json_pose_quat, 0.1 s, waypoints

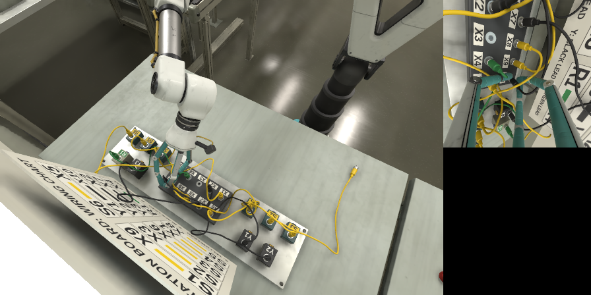R 673 -386 70, 62 -12 -78, 70 -36 61, 9, tips 0 -19 201, 2 3 200, -3 9 199. Base. Camera 771 -139 688, -40 -22 -89, -46 89 -2
{"arm": {"position": [0.673, -0.386, 0.070], "rotation": [0.230, 0.790, 0.515, 0.241], "gripper": 0.009, "thumb": [0.000, -0.019, 0.201], "index": [0.002, 0.003, 0.200], "middle": [-0.003, 0.009, 0.199]}, "base": [0.000, 0.000, 0.000]}

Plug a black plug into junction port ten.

{"arm": {"position": [0.673, -0.387, 0.070], "rotation": [0.230, 0.791, 0.515, 0.238], "gripper": 0.000, "thumb": [0.000, -0.013, 0.198], "index": [-0.005, 0.000, 0.197], "middle": [0.001, 0.001, 0.197]}}
